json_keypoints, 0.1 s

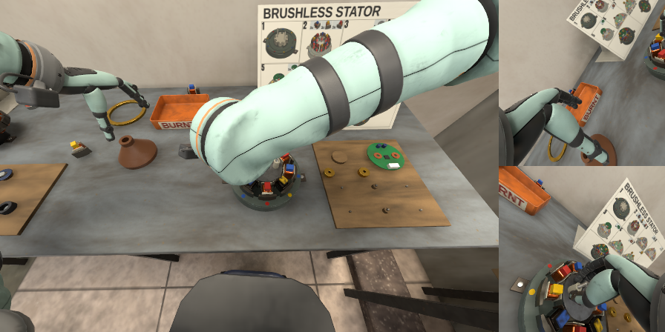R 425 11 923, -1 0 -100, 95 -31 0, 13, tips 13 27 104, 20 52 105, 5 52 105. L 463 268 1003, 0 0 -100, -97 26 0, 81, tips 13 10 103, 18 -89 104, 3 -90 105. Base. Head 3 41. Camera 215 7 1230, 54 4 -84, 6 -100 -1
{"right": {"points": [425.8, 11.0, 1043.3, 409.4, 15.7, 923.4, 440.9, 5.6, 923.3], "thumb": [12.9, 26.6, 104.4], "index": [20.3, 52.4, 105.0], "middle": [4.9, 52.1, 105.1]}, "left": {"points": [463.5, 267.9, 1123.4, 414.5, 280.6, 1003.6, 511.7, 254.9, 1003.3], "thumb": [12.8, 10.4, 103.3], "index": [17.8, -89.1, 104.2], "middle": [3.4, -89.6, 105.2]}, "base": [0.0, 0.0, 0.000], "head": [0.059, 0.721]}

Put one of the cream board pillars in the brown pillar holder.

{"right": {"points": [425.7, 10.9, 1043.3, 412.8, 14.5, 923.4, 437.4, 6.7, 923.3], "thumb": [12.9, 29.8, 104.4], "index": [20.3, 48.4, 105.0], "middle": [4.9, 48.2, 105.0]}, "head": [0.059, 0.722]}
